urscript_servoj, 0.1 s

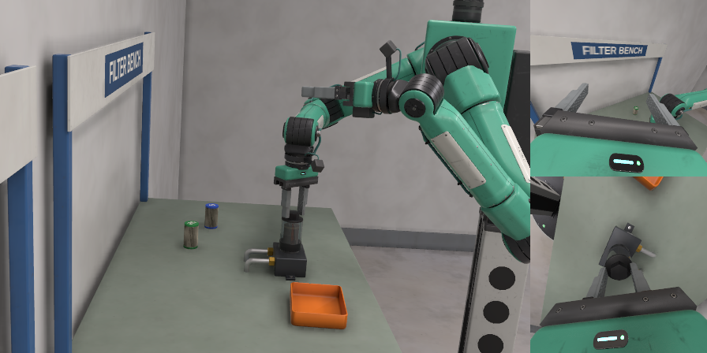R joints 62 -8 -91 85 -118 90 130, 421 196 977, 0 0 -100, 61 79 0, 43. L joints -32 25 71 144 -80 57 -30, 341 459 1317, 95 -29 -8, -30 -95 -9, 110. Torso joints 819. Camera 152 1788 1468, 21 -95 -24, -97 -23 7
servoj([1.0809, -0.1334, -1.5861, 1.4803, -2.0625, 1.5762, 2.2683]) # right
rq_move(156) # right
servoj([-0.5575, 0.4388, 1.2417, 2.5072, -1.3951, 1.0027, -0.5320]) # left
rq_move(0) # left
set_torso([0.819])

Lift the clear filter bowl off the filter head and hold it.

servoj([1.0555, -0.1334, -1.5636, 1.4796, -2.0909, 1.5979, 2.4669]) # right
